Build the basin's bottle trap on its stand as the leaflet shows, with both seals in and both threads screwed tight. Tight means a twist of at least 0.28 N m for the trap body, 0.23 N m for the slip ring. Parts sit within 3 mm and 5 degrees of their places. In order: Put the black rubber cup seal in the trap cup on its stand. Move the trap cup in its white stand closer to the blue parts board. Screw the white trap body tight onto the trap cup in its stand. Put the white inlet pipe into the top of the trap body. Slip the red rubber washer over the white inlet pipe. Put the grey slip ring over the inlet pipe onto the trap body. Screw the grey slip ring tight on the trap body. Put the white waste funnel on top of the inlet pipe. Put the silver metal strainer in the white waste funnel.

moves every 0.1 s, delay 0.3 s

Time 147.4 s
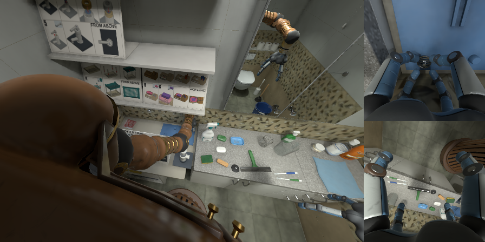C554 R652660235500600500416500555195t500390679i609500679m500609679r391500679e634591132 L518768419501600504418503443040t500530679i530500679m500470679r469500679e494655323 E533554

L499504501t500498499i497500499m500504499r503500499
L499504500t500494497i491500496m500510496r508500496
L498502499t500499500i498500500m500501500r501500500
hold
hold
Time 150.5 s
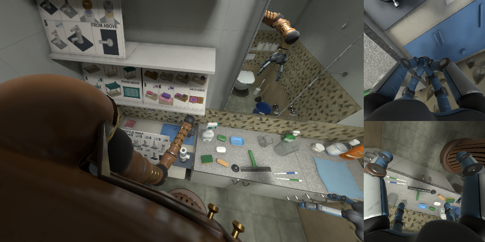C554 R652659236500600500416500555195t500390679i609500679m500609679r391500679e634591133 L514745386501599515400502498005t500513679i513500679m499488679r488501679e465674286 E533554

L490462462495525502500e473498494
L490465465495523502500
L490471467495521502500
L490477469495518501500
L490483471495516501500t499494497
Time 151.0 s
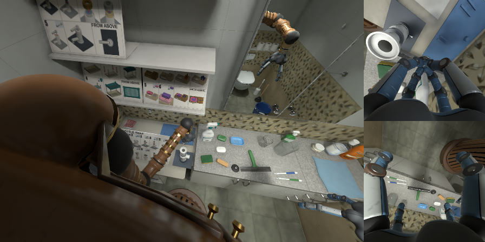C554 R653660236500600500416500555195t500390679i609500679m500609679r391500679e634591133 L509724364503599512410497544005t500513679i513500679m499488679r488501679e443675277 E533554

L490487473495514500500
L491492476495512500500
L491497479496510500500
L492502484497507500500
L495505491
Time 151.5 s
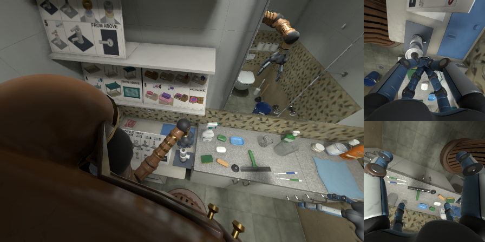C554 R653660236500600500416500555195t500390679i609500679m500609679r391500679e634591133 L504714348504600504428500569005t500513679i513500679m499488679r488501679e432673274 E533554

L497505496499501500500
L499502498499501500500
hold
hold
hold
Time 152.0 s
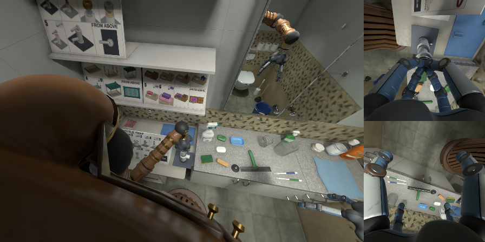C554 R653660236500600500416500555195t500390679i609500679m500609679r391500679e635591133 L502715342504600500434502575005t500513679i513500679m499488679r488501679e426672273 E533554

hold
L498502499
L499504499499500500500
L500504499
L501503500499500500500
L500504500
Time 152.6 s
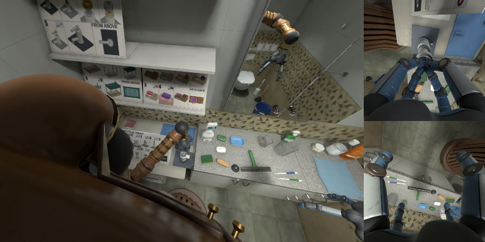C554 R653660236500600500416500555195t500390679i609500679m500609679r391500679e634591133 L502716342504600500434503575005t500513679i513500679m499488679r488501679e426672273 E533554

L499504499
L498504499
L498504500
L498504500
L499504500
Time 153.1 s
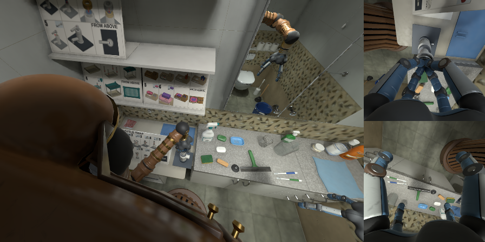C554 R653660236500600500416500555195t500390679i609500679m500609679r391500679e634591133 L503718342504600498434504575005t500513679i513500679m499488679r488501679e427672273 E533554

L499504500
L499503500t499494497m500510495
hold
L498500500
hold
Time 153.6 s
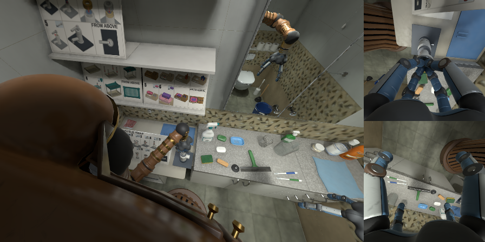C554 R653660236500600500416500555195t500390679i609500679m500609679r391500679e634591133 L503721342504600498434504575005t500512679i513500679m499488679r488501679e426672273 E533554

hold
L499500499
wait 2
Lt499495497i493500496m501509495r505499497
Lt499497498i496500498m501505497r503500498
L498499500t500499500i499500500m500501500r501500500
L498495500t500501500i501500500m500499500r499500500
L499487500t500501500i501500500m500499500r499500500
L497480500t500502499i502500499m500498499r498500499
L493476500501500499500t500503500i503500500m500497500r497500500
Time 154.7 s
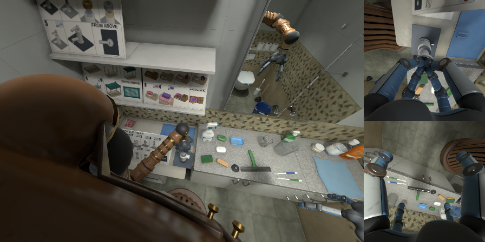C554 R653660236500600500416500555195t500390679i609500679m500609679r391500679e634591133 L503720342504600498434504575006t500513679i514500679m499487679r487501679e426672273 E533554

L486475501502500500500t500507500i507500500m500492500r493500500
L478476504504500500500t500512500i512500500m501488500r488500500
L471478507506500500500t500515500i516500500m501484500r484500500
L464479508507500500500t500517500i518500500m501482500r481500501
L460479509507500500500t500517500i519500500m500481500r481499501
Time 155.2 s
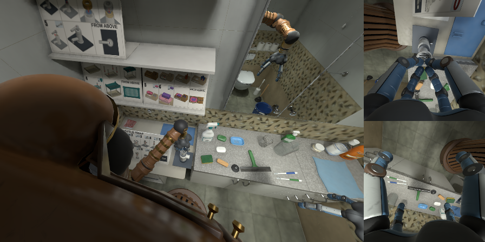C554 R653660236500600500416500555195t500390679i609500679m500609679r391500679e634591133 L500710342504600500434503575015t500518679i517500679m499483679r483501679e426672272 E533554

L460480509507499500500t500517500i519500500m500481500r481499500
L464481508506500500500t500517500i518500500m500482500r482500500
L469484508505500501500
L476488507505500501500
L482492505
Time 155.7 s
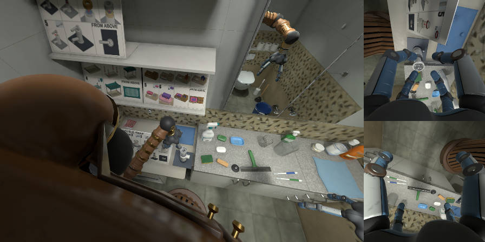C554 R653660236500600500416500555195t500390679i609500679m500609679r391500679e635591133 L482698347505599513434493575066t500544679i543500678m500458679r458500679e414667267 E533554

L487495502502499500500
L492498500
hold
L499500500
hold
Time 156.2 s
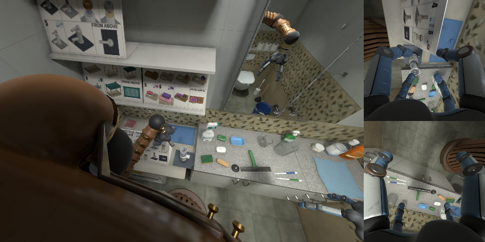C554 R653660236500600500416500555195t500390679i609500679m500609679r391500679e635591134 L471692351504598520434488574090t500555679i555500679m500446679r445500679e407664263 E533554

hold
hold
hold
hold
hold
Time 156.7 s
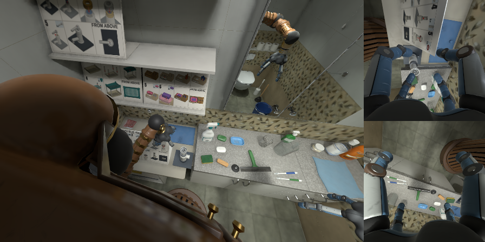C554 R653660236500600500416500555195t500390679i609500679m500609679r391500679e635591134 L470692351504598520434487574090t500555679i555500679m500446679r445500679e407664263 E533554

hold
hold
hold
hold
hold
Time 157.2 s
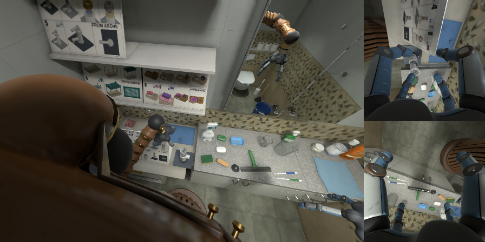C554 R653660236500600500416500555195t500390679i609500679m500609679r391500679e635591134 L470692351504598520434487574090t500555679i555500679m500446679r445500679e407664263 E533554

hold
hold
hold
hold
hold
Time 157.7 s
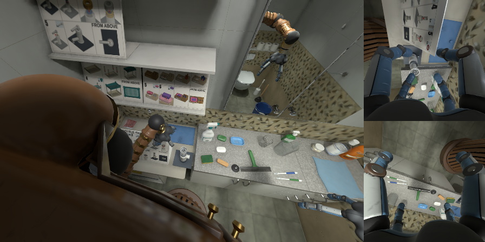C554 R653660236500600500416500555195t500390679i609500679m500609679r391500679e635591134 L470692351504598520434487574090t500555679i555500679m500446679r445500679e407664263 E533554

done
